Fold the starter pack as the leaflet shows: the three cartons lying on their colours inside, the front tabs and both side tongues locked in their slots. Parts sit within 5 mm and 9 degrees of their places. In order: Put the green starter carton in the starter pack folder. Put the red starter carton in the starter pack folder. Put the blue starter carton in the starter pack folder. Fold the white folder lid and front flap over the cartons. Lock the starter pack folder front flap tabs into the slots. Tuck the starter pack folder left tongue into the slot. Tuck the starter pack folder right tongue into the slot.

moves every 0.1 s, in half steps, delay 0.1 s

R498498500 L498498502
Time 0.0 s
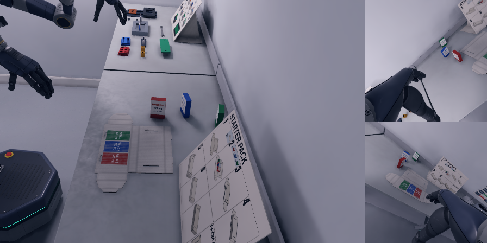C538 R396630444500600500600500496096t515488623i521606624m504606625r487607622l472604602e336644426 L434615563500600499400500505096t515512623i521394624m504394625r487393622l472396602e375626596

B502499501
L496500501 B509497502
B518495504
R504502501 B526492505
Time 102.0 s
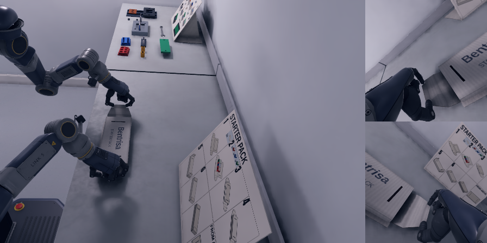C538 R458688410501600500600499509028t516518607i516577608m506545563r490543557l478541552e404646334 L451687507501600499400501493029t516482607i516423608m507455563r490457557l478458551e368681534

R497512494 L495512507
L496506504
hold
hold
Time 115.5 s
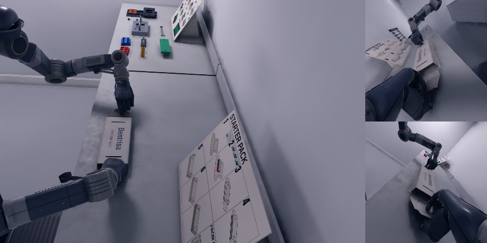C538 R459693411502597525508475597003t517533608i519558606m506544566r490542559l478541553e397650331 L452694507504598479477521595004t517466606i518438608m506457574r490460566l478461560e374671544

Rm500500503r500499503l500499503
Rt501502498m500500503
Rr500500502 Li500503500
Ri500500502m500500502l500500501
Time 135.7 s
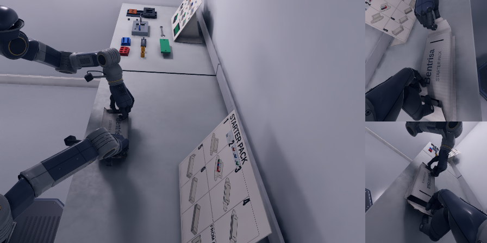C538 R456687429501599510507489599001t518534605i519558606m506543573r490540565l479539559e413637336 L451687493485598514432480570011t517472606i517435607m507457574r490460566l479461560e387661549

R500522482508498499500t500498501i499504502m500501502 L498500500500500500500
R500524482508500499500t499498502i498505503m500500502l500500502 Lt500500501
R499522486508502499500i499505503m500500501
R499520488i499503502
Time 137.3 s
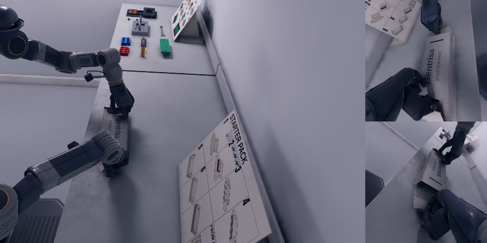C538 R457696422499600492506508600000t518539604i519556605m506544568r491540561l479540555e416633338 L451687493485598514432479570010t517471606i517435607m507457574r490460566l479461560e387661549

Ri500501502m500500497r499501498
Rm500501499l500501499
Ri499501502m500500501r499501501l500500501
Rm500500503r500501502l500500502 Lt500500501
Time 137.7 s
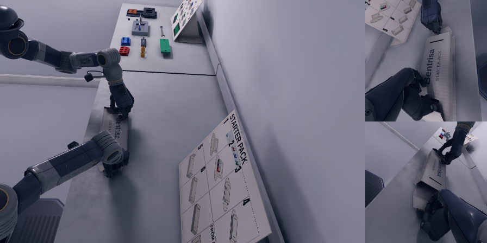C538 R457696422499600492506508600000t518537605i519556606m506544566r490541559l479540553e416633338 L451687493485598514432479570010t517471606i517435607m507457574r490460566l479461560e387661549

Rm500500503r500500502
R498500500496500500500t500499501i500503502m500500502r500500502l500500502 L498502500504500504500
R498498502492500499500t500497501i499505502m500499503r500499504 L498502500507500507500
R498498504486500499500t500495501i499506502m500499504r500499505l500500502 L498504500507500505500t500500499
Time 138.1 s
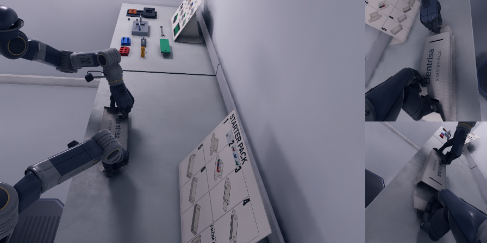C538 R457695422499600490506510599000t518536606i519556606m507544569r490541561l478540556e417632338 L451687493483597516432477570011t517472607i518435607m507457574r490460566l479461560e388660549

R499500506482498502500m500499504
R499502506480500502500t500497500i499506502m500500502l500500502 Li500499501
R497504506480500502500t500499499i499506502m500501502
R497504512484500501500i499507503
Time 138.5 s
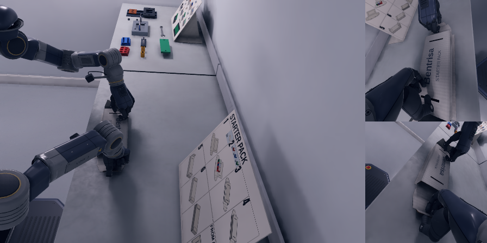C538 R457695422499597477506523597004t518531607i519558606m507543573r490540566l478540558e422627342 L451686493482597517432475569010t517471606i518435607m507457574r490460566l479461560e390659549

R496504518i499508503l501500501 Li500499501
R494504521506500499500i498510504e505500506
R494504519518500500500l501499501e487522487
R493508515528500499500t500502499i499507503e472542475 Li499497502
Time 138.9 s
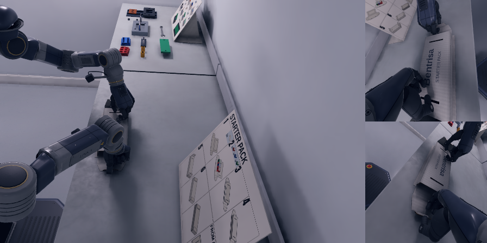C538 R457694425499597477506523597009t518530607i518564608m507544574r490540566l479540559e425625345 L451687493482597517432475569010t517471606i518436607m507457574r490460566l479461560e389659549

R495510513534500499500i500499500
R497512508536498499500t500504499i501493498m500500498r500501498l500500499
R497512506536500499500i501492497m500500497l500500498 Li499496502
R497508506532500497500r500500497
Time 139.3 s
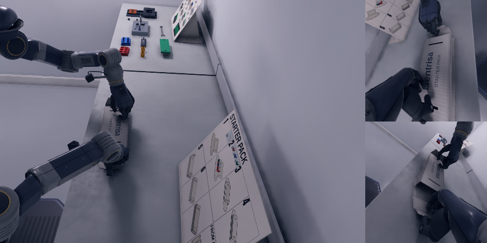C538 R456696427500600502505498600008t517529606i518562608m507544573r490540565l479539559e416636339 L451687493482597517432475569010t517471606i518436607m507457574r490460566l479461560e389659549

R497502506526500498500t501505499m500500498r500500498l500500498
R499500506516500499500m500500498 Li499495502
R499500506t501502500i500503501m500500502r500500502l500500502
R499500506502500500500t500501501m500499503l501499502 Li499495502
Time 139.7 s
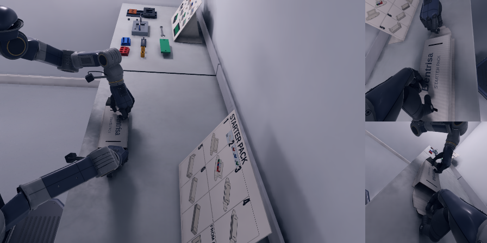C538 R457696428501599517505483598005t518532605i518559606m507544570r490540563l478539557e408646336 L451686493482597517432475569010t517471606i518436608m507457574r490460566l479461560e389659549

Rl500500502
R497502506500500500500t500501501m499500502r500500502l500500501 L498502500500502500500
R494504505488500501500i499500501l500500501e522472504 L498492500494508497500i499494502e495496507
R494504503472502503500m500501501r500500501 L498480502487514493500
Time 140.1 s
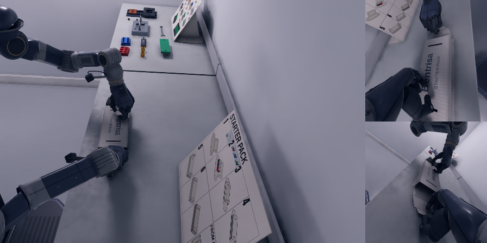C538 R456696428501599516506484599005t517532606i518562607m506543574r490540566l478539559e408646336 L451686493483597517433476570011t517471606i517433608m507457574r490460566l479461560e389659549

R494506501466502503500 L496474504485518491500i500500499
R496508498468500501500 L496474504483518492500i501503498
R497510494472498501500 L496476502483518492500i501504498
R499508486476500502500i499501502 L498478502485518491500
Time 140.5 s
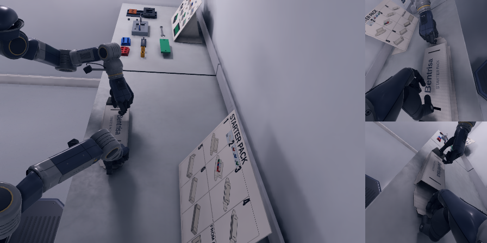C538 R456696427500600494506506600005t517532607i518561606m507543574r490540566l479539560e417634339 L451681494491599507442489581012t517472606i517432608m507457574r490460566l479461560e386660550

R501510470i499501503 L500482500485518491500
R504512455494500501500t500499500 L500486500483518492500
R505514445e478496476 L500488500483516490500
R506516439i499502504 L500490500483516490500
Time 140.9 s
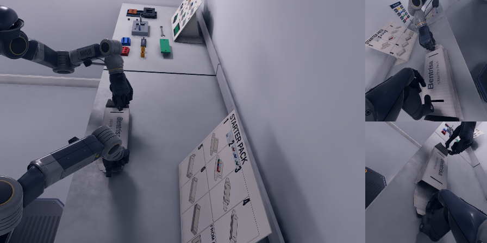C538 R457695422499599487506513599005t518532607i518562606m507544574r490540566l479539560e419630339 L451677494498600495454504589011t517472606i518434607m507457574r490460566l479461560e382662550

R506516439 L500494502485518491500
R505514443 L500496500485518491500
R506516451 L500498500483518492500
R504516461i499502505 L498500500485518491500
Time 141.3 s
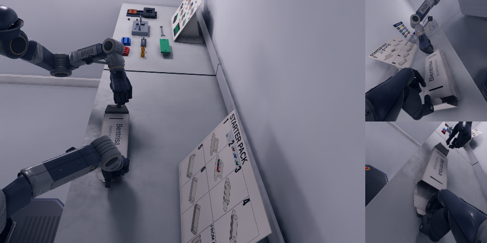C538 R458695411499599487506513599006t517532607i518562606m507544574r490540566l479539560e413630334 L451676494504598482467518593011t517472606i518434607m507457574r490460566l479461560e380665548

R502516474 L498502498491510495500
hold
L500500498500500500500
hold
